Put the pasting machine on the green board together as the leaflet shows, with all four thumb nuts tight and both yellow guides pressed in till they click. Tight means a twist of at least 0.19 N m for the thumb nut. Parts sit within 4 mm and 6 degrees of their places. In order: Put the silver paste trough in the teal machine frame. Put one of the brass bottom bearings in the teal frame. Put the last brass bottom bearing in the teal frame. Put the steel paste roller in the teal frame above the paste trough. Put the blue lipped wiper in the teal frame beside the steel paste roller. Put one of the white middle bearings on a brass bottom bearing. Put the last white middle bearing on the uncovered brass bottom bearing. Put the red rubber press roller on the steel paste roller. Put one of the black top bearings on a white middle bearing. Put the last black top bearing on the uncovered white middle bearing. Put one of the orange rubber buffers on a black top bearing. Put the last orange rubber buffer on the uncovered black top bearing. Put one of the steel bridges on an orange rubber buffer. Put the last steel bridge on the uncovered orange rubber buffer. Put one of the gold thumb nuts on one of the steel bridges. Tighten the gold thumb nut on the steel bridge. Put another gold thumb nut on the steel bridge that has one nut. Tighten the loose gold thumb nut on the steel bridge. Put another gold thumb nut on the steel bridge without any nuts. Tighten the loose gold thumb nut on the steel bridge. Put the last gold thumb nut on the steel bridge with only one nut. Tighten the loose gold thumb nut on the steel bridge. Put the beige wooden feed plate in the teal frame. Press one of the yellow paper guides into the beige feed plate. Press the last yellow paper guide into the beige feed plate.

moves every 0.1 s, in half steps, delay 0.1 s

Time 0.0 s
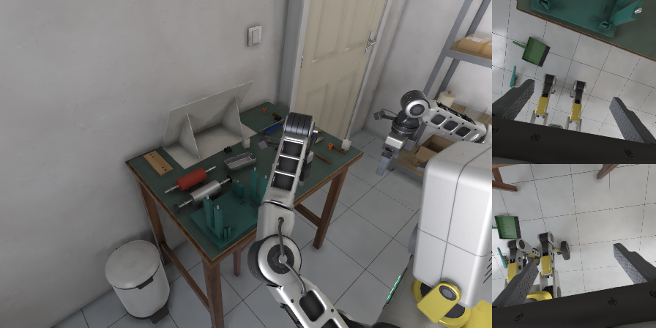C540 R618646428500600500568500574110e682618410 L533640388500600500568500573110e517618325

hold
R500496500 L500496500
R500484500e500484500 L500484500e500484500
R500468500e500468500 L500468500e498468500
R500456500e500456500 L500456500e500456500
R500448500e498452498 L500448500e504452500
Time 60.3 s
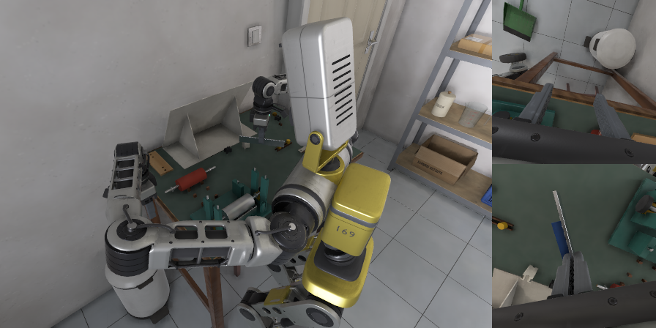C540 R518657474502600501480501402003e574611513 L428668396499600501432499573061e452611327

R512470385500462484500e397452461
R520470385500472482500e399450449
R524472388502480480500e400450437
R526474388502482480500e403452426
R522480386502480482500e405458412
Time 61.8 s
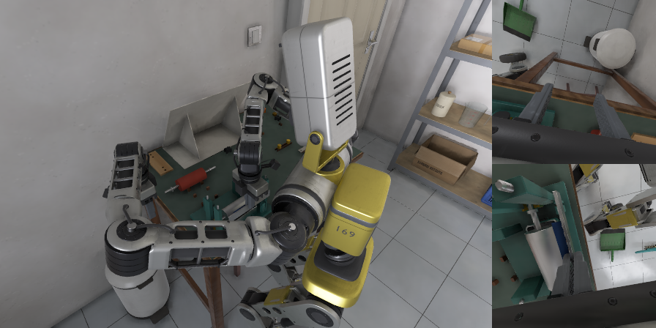C540 R507673405502600502567500426003e516605474 L428668396499600501432499573061e452611327

hold
hold
hold
R496506500
R494510501502500502500
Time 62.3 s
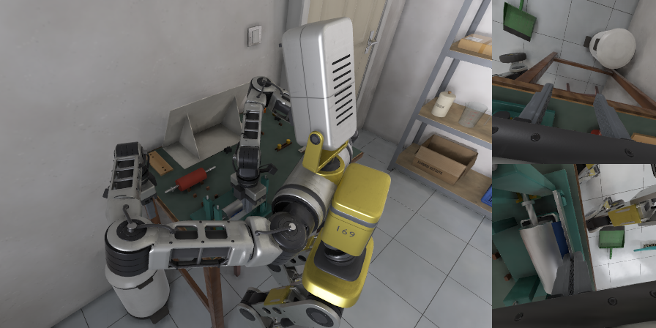C540 R505677405500600500568500427003e515607475 L428668396499600501432499573061e452611327

R496510502
R498508500
R500508500
R500510500
hold
hold
R500508498
R502506498
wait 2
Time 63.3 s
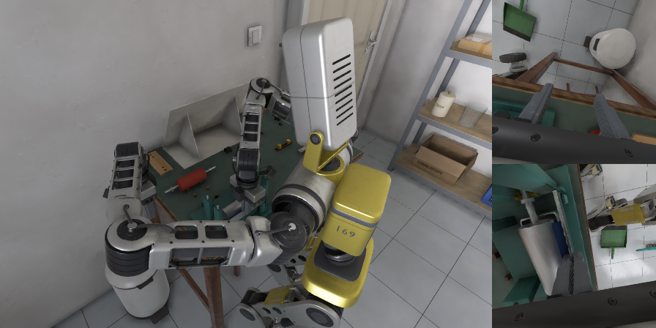C540 R505679405499600501568501427003e514608474 L428668396499600501432499573061e452611327

R502506496
hold
R502506498
R502504502
hold
R500504504
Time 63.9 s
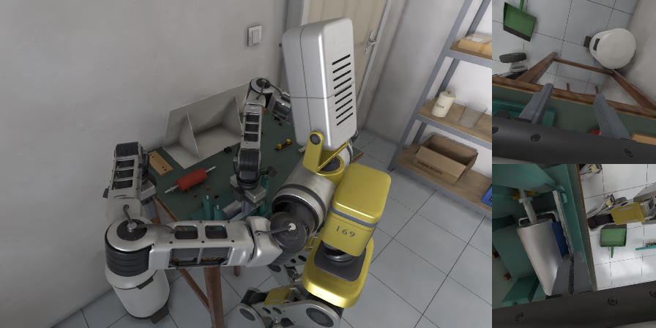C540 R505679405498600500568501427003e515608474 L428668396499600501432499573061e452611327

hold
R498504504
hold
R497504506
R500506504
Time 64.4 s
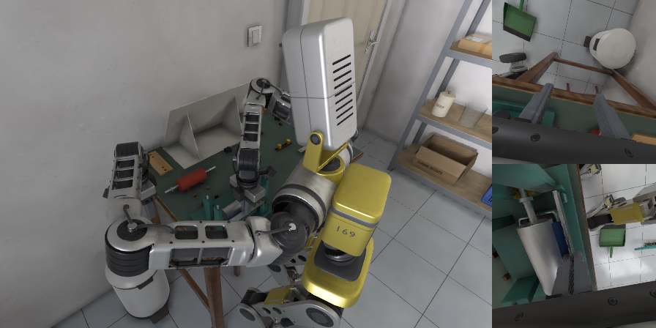C540 R504679405499600499568500427003e515608475 L429668396499600501432499573061e452611327

hold
R500506502
R502506500
hold
hold
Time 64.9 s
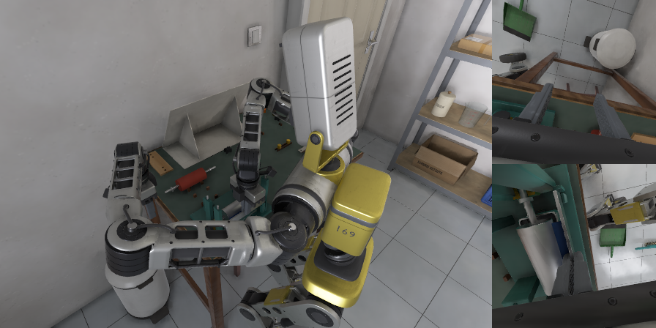C540 R504679405498600499568501427003e515608475 L429668396499600501432499573061e452611327

hold
R502502500
R502500500502498496500
R502500498502496496500
hold
R504502498500496498500
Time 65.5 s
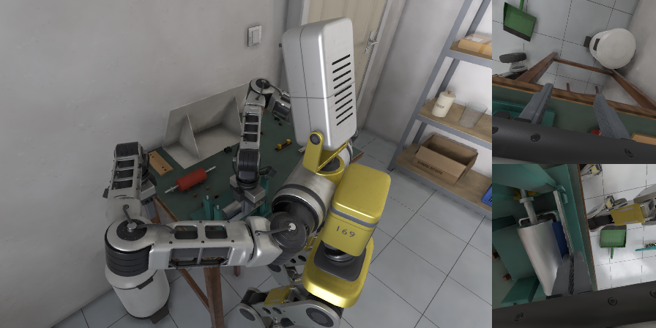C540 R505679405499600500569501427003e514608474 L428668396499600501432499573061e452611327

hold
R502502498500498498500
R502502500500500498500
R500502500500502498500
R500502502500504498500
R498502504502506498500
hold
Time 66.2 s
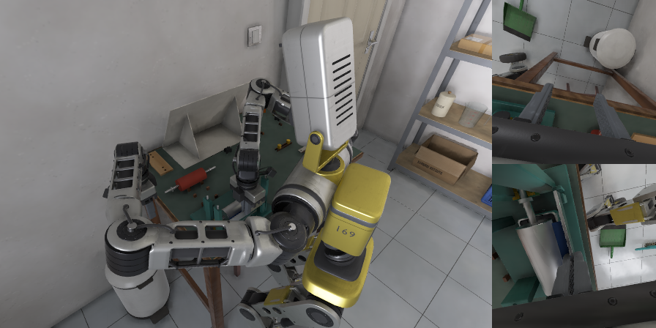C540 R505679405499600500568501427003e515608475 L428668396499600501432499573061e452611327

R498502504502504498500
hold
hold
R498504502502500500500
R500504502
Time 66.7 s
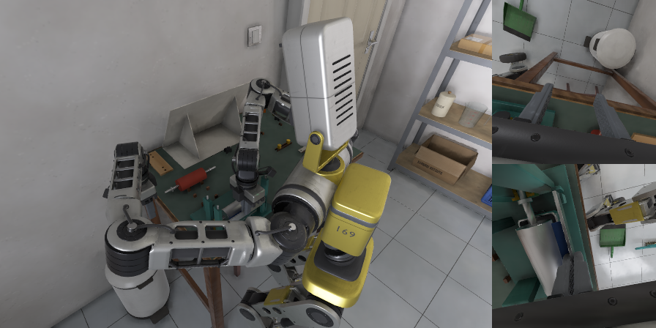C540 R504679405499600499567500426003e515609475 L429668396499600501432499573061e452611327

R500504500502498498500
hold
hold
R502502500
R502500498502498498500
R502500498502496498500
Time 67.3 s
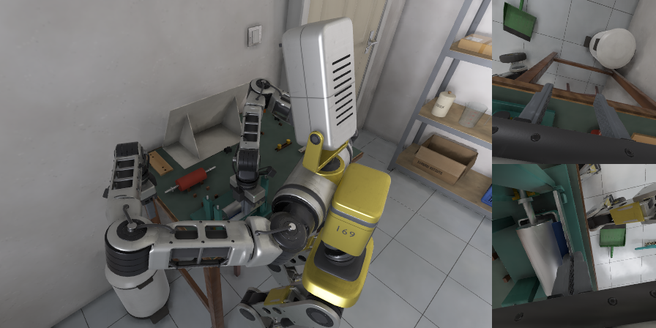C540 R504679405499600499568500427003e515609475 L428668396499600501432499573061e452611327

R502500498502496498500
hold
R504500498500496498500
R502502498500498498500
R502502500500500498500
R500502500500502498500
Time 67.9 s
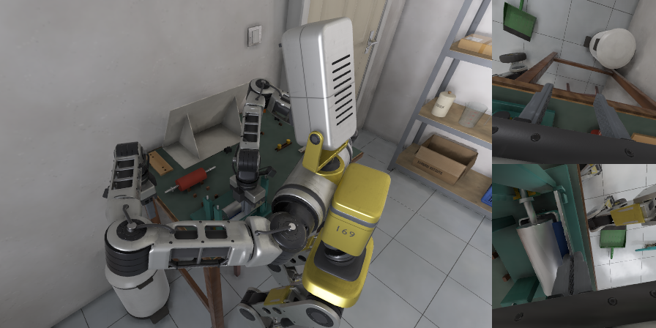C540 R505679405499600500569501427003e514608474 L428668396499600501432499573061e452611327

R498500502500504498500
R498500504502506498500
R498502504502506500500
R496502504502506500500
hold
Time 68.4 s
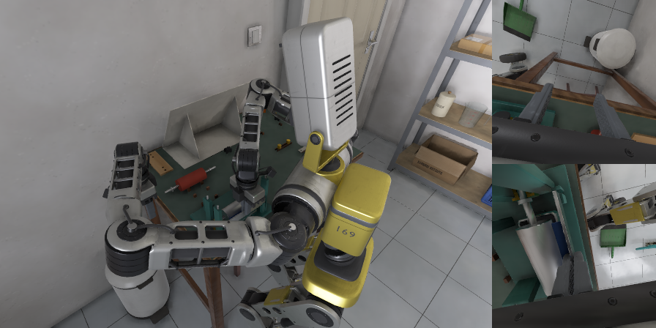C540 R505679405499600500567500426003e515609475 L429668395499600501432499573061e452611327

R498502504
R498502502502502500500
R500504502502500500500
R500504500502498500500
hold
hold
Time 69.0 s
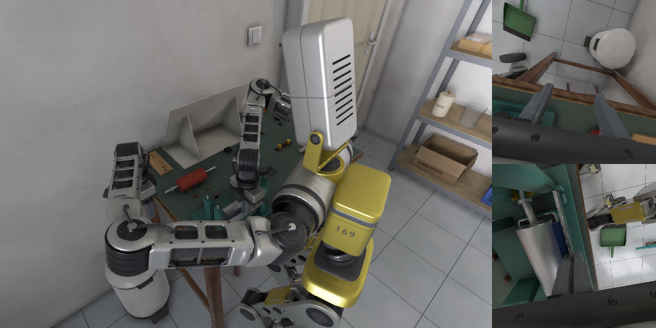C540 R504680405499600499567501426003e515609475 L429668396499600501432499573061e452611327

R502500500502498498500e499494494
R502498498e499492494
R502500498502496498500e499496494
R502500496500494498500
R504500496 L500500500
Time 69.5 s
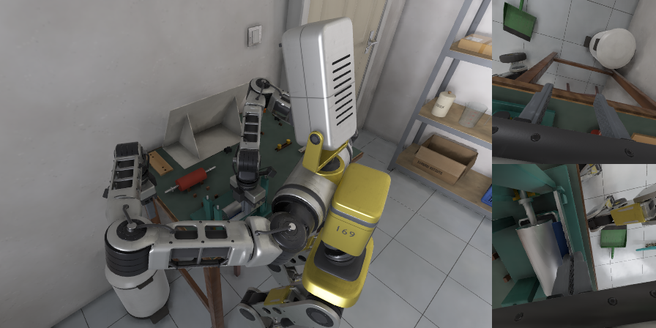C540 R505679405499600501568501427003e514608474 L428668396499600501432499573061e452611327

hold
R502500496500498500500
R502500498500500498500
R500500500498504498500
R498502502498506498500
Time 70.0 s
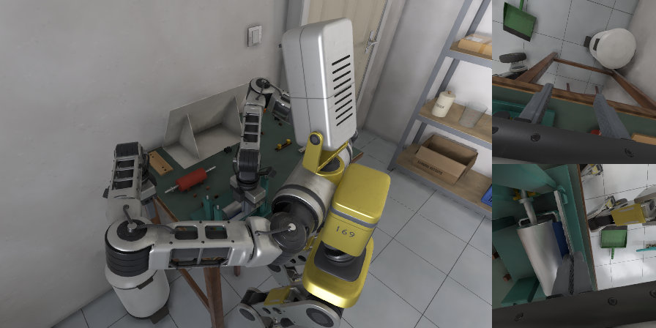C540 R505679405499600501568501427003e514608474 L428668396499600501432499573061e452611327

R498500504500508500500
R496500504502508500500
hold
R496502504
hold
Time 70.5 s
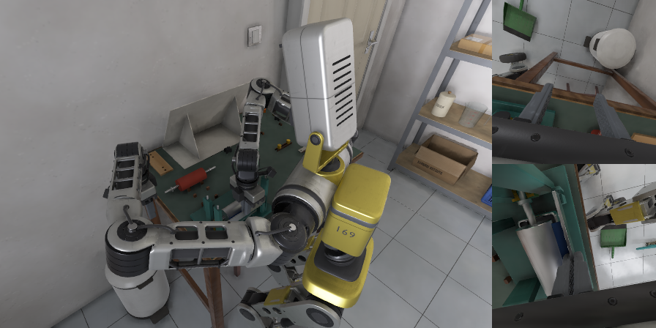C540 R505679405500600500566500425003e515608475 L429668396499600501432499573061e452611327

R498502502502502500500
R500504500502500500500
R500504500502498500500
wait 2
R502500500502498498500
R502498498
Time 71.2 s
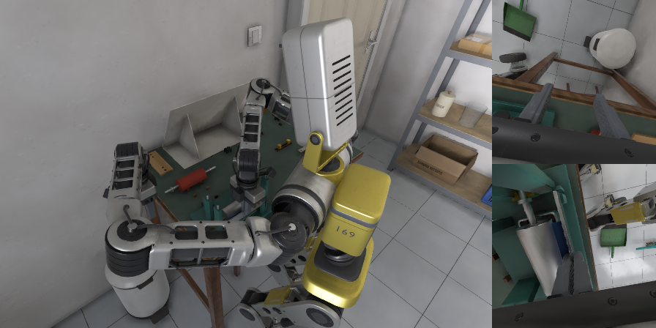C540 R505680405499600500567501426003e515608475 L429668396499600501432499573061e452611327

R502498496500496498500
R504500496500494498500
hold
R504500496500494500500
R502500496498498498500
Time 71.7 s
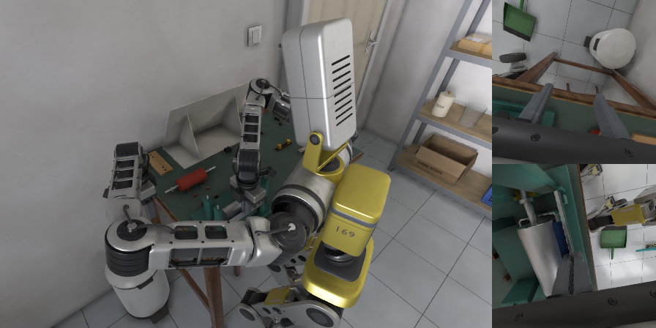C540 R505679405499600501569501427003e514608474 L428668396499600501432499573061e452611327

R502500498498502498500
R500500500498504498500
R498500502500506500500
R496500504500508500500
R496500504500508500500
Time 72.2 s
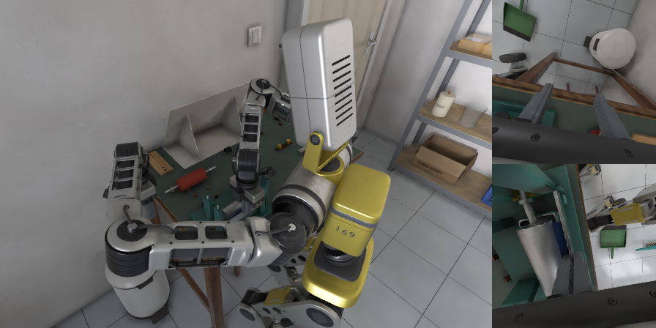C540 R505679405499600500567501426003e515608474 L428668396499600501432499573061e452611327

R496500504500510500500
hold
R496502504502506500500
R498502502502502500500
R498504500502500500500
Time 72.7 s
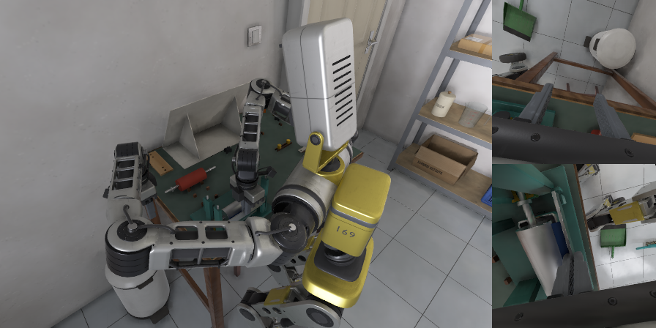C540 R505679405500600500566500425003e515609475 L429668396499600501432499573061e452611327

R500504500502498500500
hold
hold
R502500498502498498500
R502498498502496498500
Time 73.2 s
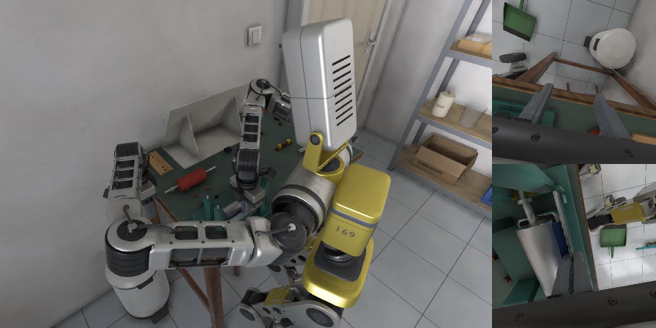C540 R505680405499600500567500426003e515609475 L429668396499600501432499573061e452611327

R504498496500494498500
R504500496500494500500
R504500496500494500500
hold
R504500496498498498500
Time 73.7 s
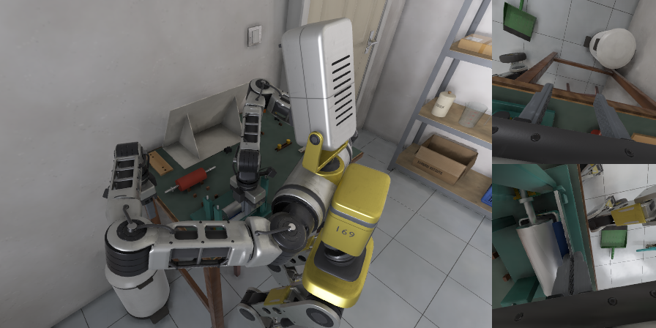C540 R505679405499600501569502427003e514608474 L428668396499600501432499573061e452611327

R502500498498500498500
R500500500498504498500
R498500502500508498500
R498500504500510500500
R496500504500510500500e502492500
R495500506500510500500
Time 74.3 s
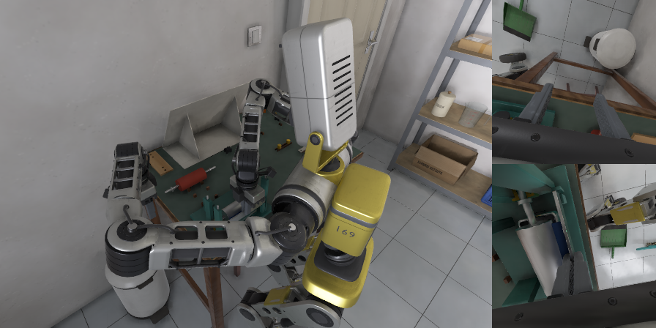C540 R505679405500600500567500425003e515609475 L429668395499600501432499573061e452611327

hold
R496500504502506500500
R498502502502502500500
R500502502502500500500
R500502500502498500500
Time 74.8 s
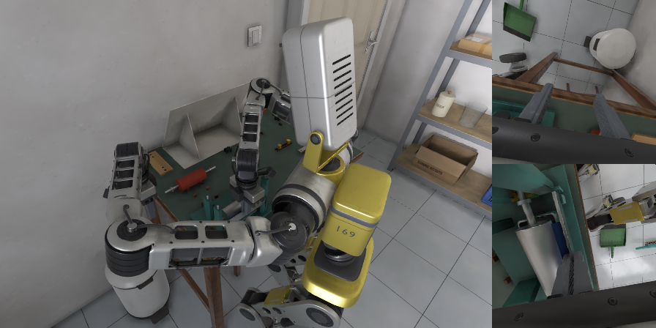C540 R505680405500600499566500425003e515608475 L429668396499600501432499573061e452611327

R500502500
R500502500502500500500
hold
hold
R500498500
R500492500502498498500
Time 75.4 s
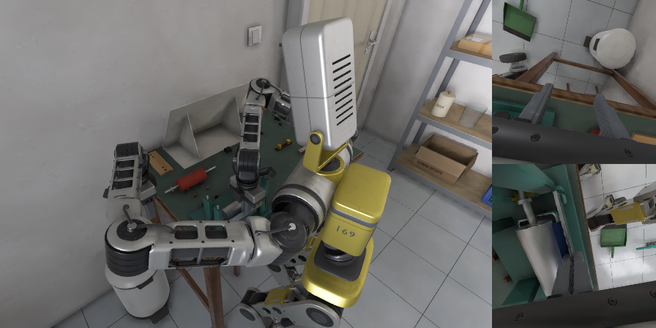C540 R505680405499600500567501426003e515608475 L429668396499600501432499573061e452611327

R500488500
R500488500
hold
hold
hold
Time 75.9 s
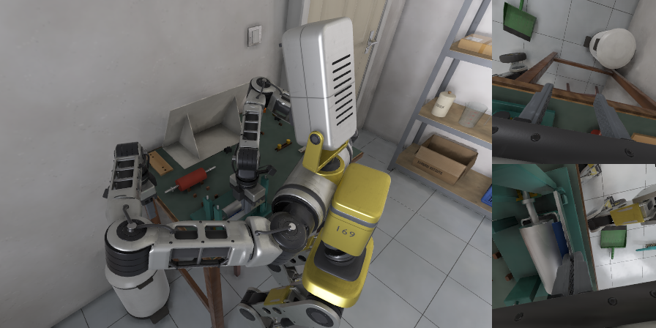C540 R505678405500600501568501426003e515607474 L428668396499600501432499573061e452611327

R500502500500500498500
R502504500500500496500
R502506500
R500508500
hold
hold
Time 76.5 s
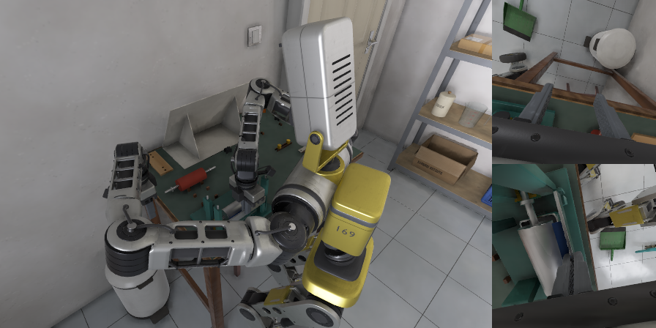C540 R505679405501600501568500426003e514608474 L428668396499600501432499573061e452611327

hold
R502506502
R502510500
R502514500
R500516500502500496500
R500512500
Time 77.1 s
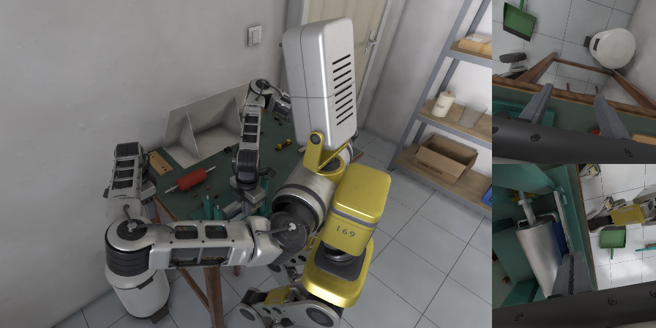C540 R505680405500600500568500426004e514609474 L429668396499600501432499573061e452611327

hold
hold
R500502500
R502496500500500498500
R502494502
R504494502
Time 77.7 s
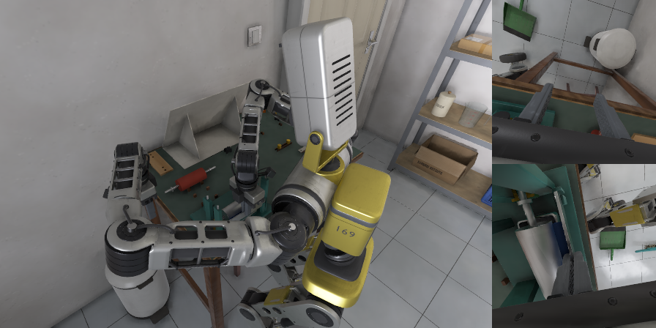C540 R505680405501600500568500426003e514609474 L428669396499600501432499573061e452611327

hold
R502500502
hold
R500502500502500498500
hold
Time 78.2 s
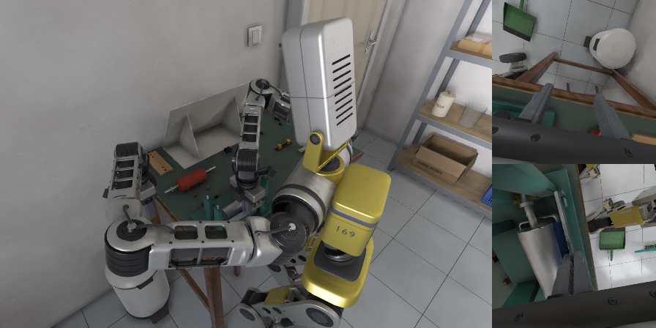C540 R505680405501600500568499426003e515609475 L428668396499600501432499573061e452611327

R500502500502500498500
R500502500
hold
hold
hold
R500502498502500498500
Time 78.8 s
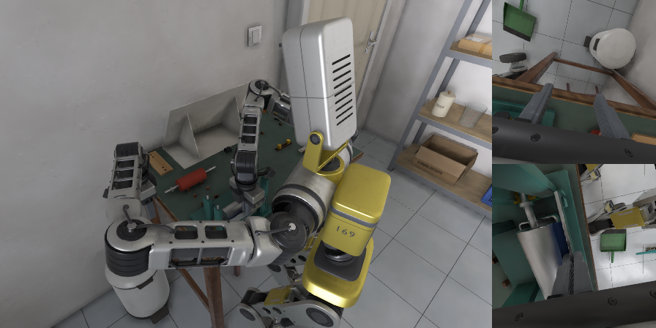C540 R505680405503600502568500426003e514609474 L428668396499600501432499573061e452611327

R498506498
R498508498502500496500
R498506500
R500504500
R500504500500500500500
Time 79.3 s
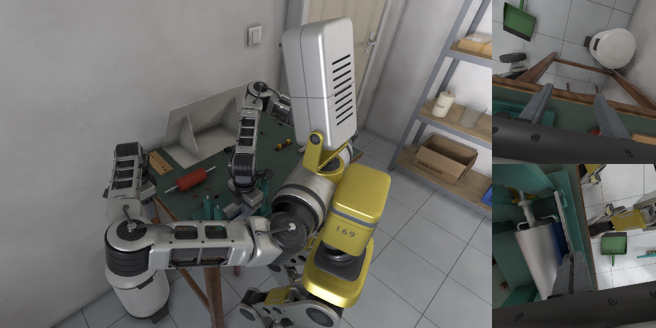C540 R505682405505600504568499426003e513610472 L428668396499600501432499573061e452611327

hold
R500504500
hold
hold
R500504500500500502514
R500504500500500502509
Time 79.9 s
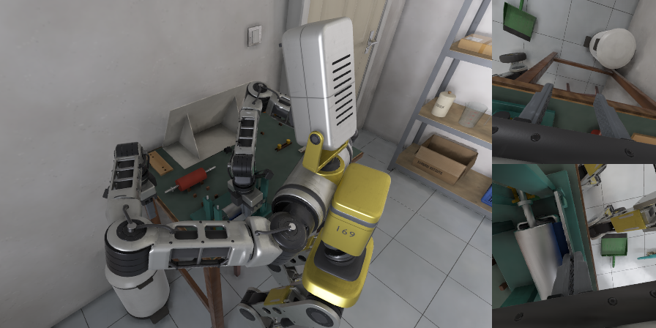C540 R505682405506600505568499426006e513610472 L428668396499600501432499573061e452611327

R500502500498500502500
hold
hold
hold
R498474500e506480501
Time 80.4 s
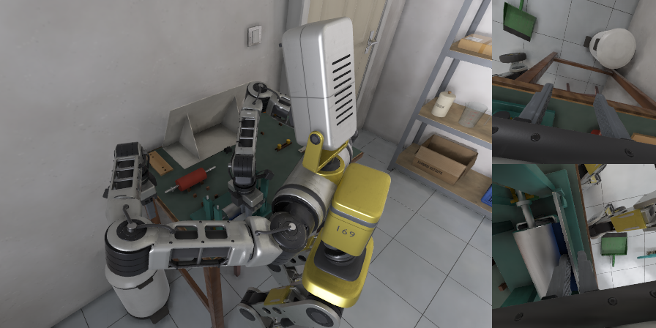C540 R505682405506600504568499427012e513610472 L428668396499600501432499573061e452611327

R500442502
R499412510500508500500
R500396522500520500500
R499396546500540500500e552446544
R499412572500560500521e568452561
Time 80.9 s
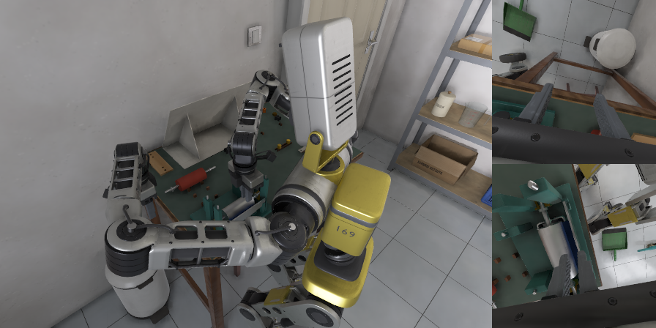C540 R505662409505600504560500420012e517602475 L428668396499600501432499573061e452611327

R498440594500576502500e579470575
R499470604500586502500e584486577
R499494610500592500500e587500573
R499508610500592500500e584510565
R499522610502590500500e582518559
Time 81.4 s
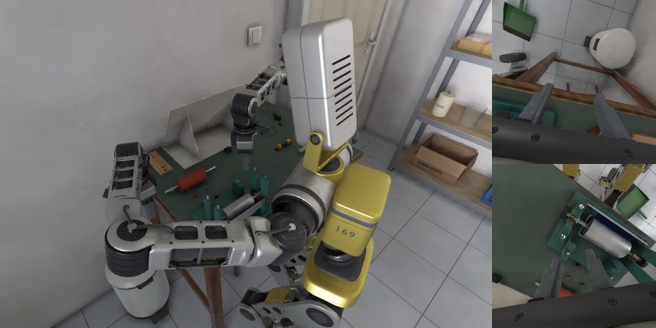C540 R504652435505600498487499401033e539595495 L428668396499600501432499573061e452611327

R497530610504590502500e577522548
R497536610504592502500e574526540
R497538610502592500500e571528535
R498538612502592500500e565530529
R498538612504590500500e556528522
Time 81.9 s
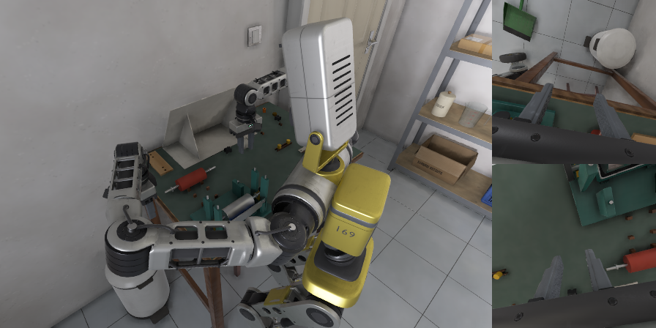C540 R503660465502600496416499445033e560602508 L428668396499600501432499573061e452611327

R497540610504590500500e548528517
R497540610504592500500e539524512
R498538612504592500500e533524509
R498538612504590498500e521520506
R499538610502590498500e512518505
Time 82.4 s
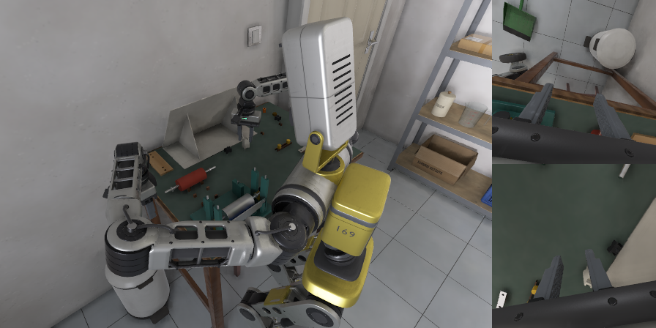C540 R503671496499600499404500528033e573609512 L429668396499600501432499573061e452611327

R497536604502586498500e502516504
R499530584502568500500e498508502
R498520558502548500500e494508501
R497508530502526500500e498502500
Re498500500
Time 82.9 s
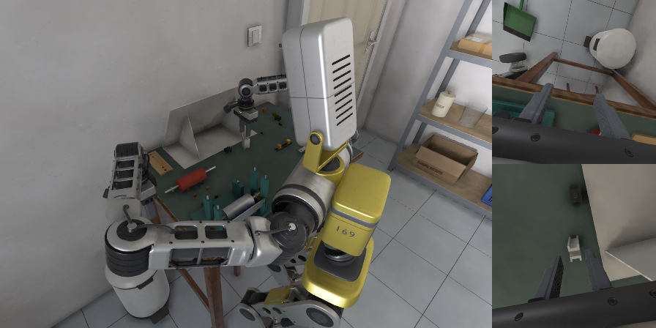C540 R502679518500600499439500579033e574613513 L428668396499600501432499573061e452611327

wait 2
R500500500
hold
R504508500
R508520499
R510532499
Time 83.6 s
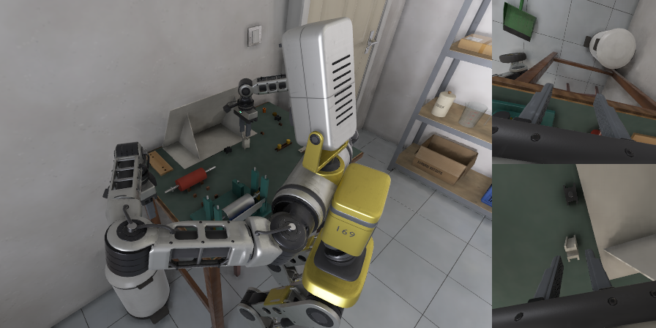C540 R502679518500600500440500580033e574613513 L428668396499600501432499573061e452611327

R504540498
R500540498
R500534500
R500522500
R500510500
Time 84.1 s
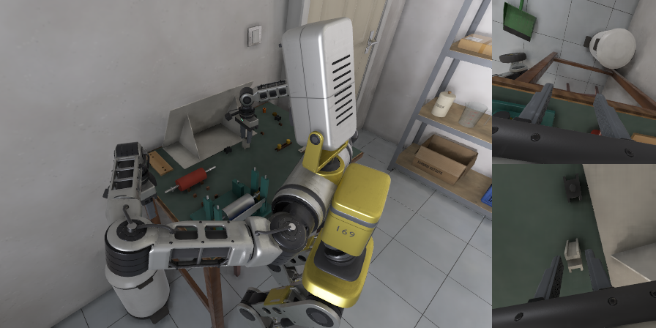C540 R504689518500600500440500580033e574616514 L428668396499600501432499573061e452611327

hold
hold
R500500500500500500467
hold
hold
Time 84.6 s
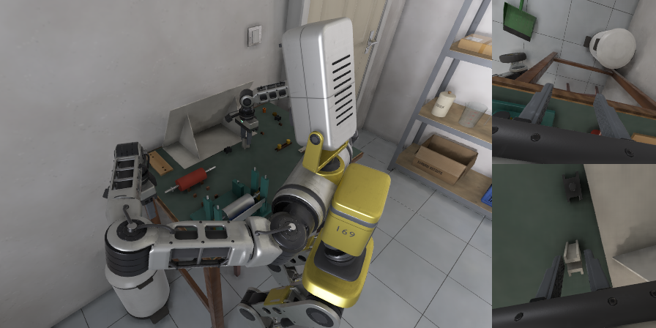C540 R504690518500600500440500580030e573617514 L428668396499600501432499573061e452611327

hold
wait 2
R501482486500506500500
R505462468500514500500
R508446439500528500500
R511442415500542500500e511472495
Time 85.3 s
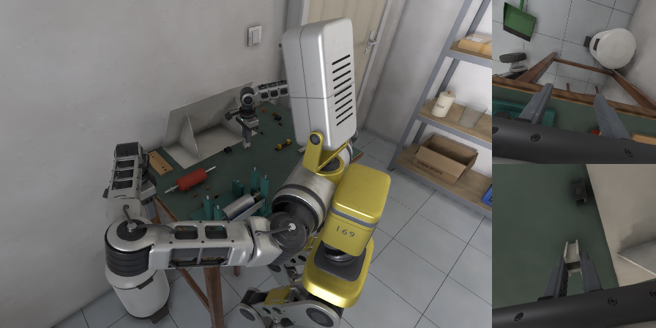C540 R504685513500600500446500584018e575616514 L428668396499600501432499573061e452611327

R512440401500548500500e505466492
R513440397498550500500e497466492
R515440395498550498500e489466491
R513440395498550498500e481460488
R513440395500550500500e476454483
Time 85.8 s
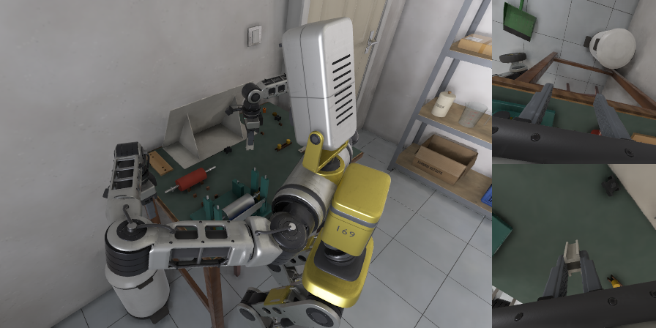C540 R508669486500600501488499599018e576607512 L428668396499600501432499573061e452611327

R513440395500550500500e472448479
R515440395498550500500e469444473
R513440395498550500500e465438466
R513438395498550500500e464434458
R513438395498550500500e465430450
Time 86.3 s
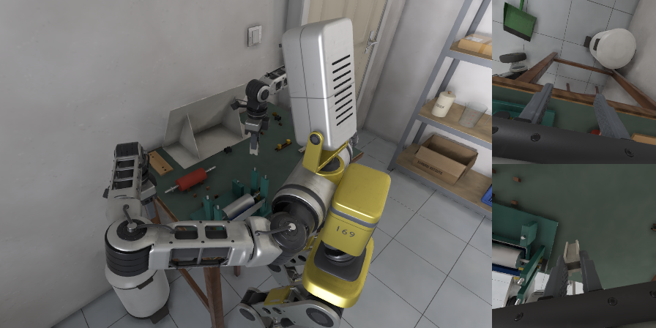C540 R512652458500600501534499594018e568593505 L428668396499600501432499573061e452611327

R513440395498550500500e468428440
R513448397498548500500e473432435
R509482410498540500500e472450441
R507520430498532500500e469468455
R504544462498518500500e470488475
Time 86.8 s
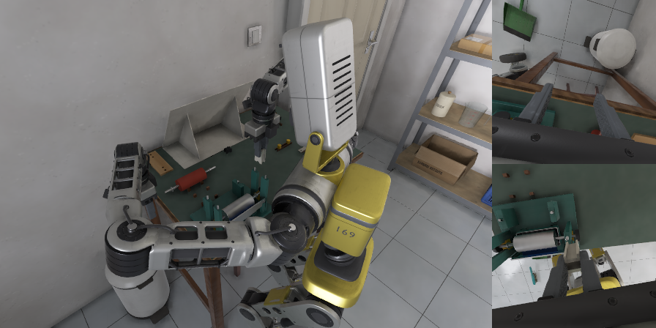C540 R516642433500600501569499572018e560575490 L429668395499600501432499573061e452611327

R501548486e479500494
R500530498
R498510500498500500500
hold
hold
